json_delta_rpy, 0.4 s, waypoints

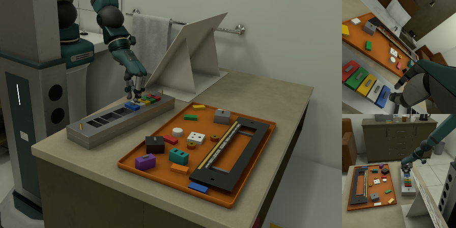R -99 -483 82, -10 1 -99, -20 -98 1, 4, tips 15 33 125, 16 60 125, 7 43 74. Base. Camera -833 -1075 475, 77 48 -43, 55 -83 6

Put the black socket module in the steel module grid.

{"arm": {"position": {"x": -0.4, "y": 0.1, "z": -0.1}, "thumb": {"thumb_x": 0.0, "thumb_y": -0.1, "thumb_z": 0.0}, "index": {"index_x": -0.2, "index_y": 0.7, "index_z": 0.2}, "middle": {"middle_x": 0.0, "middle_y": 0.1, "middle_z": -0.5}}, "base": {"forward": 8.9, "left": -0.5, "turn_left": -6.1}}
